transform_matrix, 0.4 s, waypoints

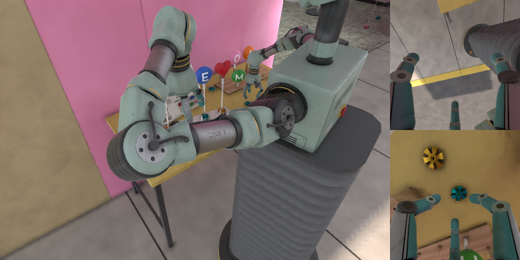R 485 -495 73, 0 0 -100, 96 27 0, 63, tips 0 -40 147, 35 20 147, -34 20 147. L 240 335 545, 0 1 -100, 0 -100 -1, 142, tips 0 82 147, 71 -41 147, -71 -41 147. Base. Camera -166 721 988, 51 -55 -66, -75 -66 -4
right matrix: -0.275 0.961 -0.002 0.485 0.961 0.275 0.004 -0.495 0.004 -0.001 -1.000 0.073; gripper: 0.063; thumb: 0.000 -0.040 0.147; index: 0.035 0.020 0.147; middle: -0.034 0.020 0.147
left matrix: 1.000 0.001 0.001 0.240 0.001 -1.000 0.008 0.335 0.001 -0.008 -1.000 0.545; gripper: 0.142; thumb: 0.000 0.082 0.147; index: 0.071 -0.041 0.147; middle: -0.071 -0.041 0.147
base: 0.000 0.000 0.000

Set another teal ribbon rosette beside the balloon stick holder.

right matrix: -0.655 0.756 0.009 0.491 0.756 0.655 0.000 -0.484 -0.006 0.007 -1.000 0.031; thumb: 0.000 -0.039 0.147; middle: -0.034 0.019 0.147
